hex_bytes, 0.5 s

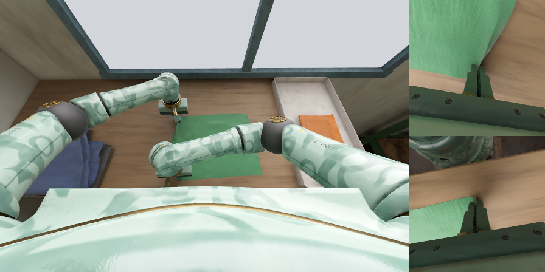R -98 590 120, 0 100 0, -100 0 -7, 3. L -123 590 370, 0 100 -1, -100 0 -7, 3. Base. Head 0 64. Camera 1384, 0 90 44, 100 0 0

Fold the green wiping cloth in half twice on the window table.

7FC7276BA7EA8167FFFFF7F17176CA7F47F0800FF9800800800800800
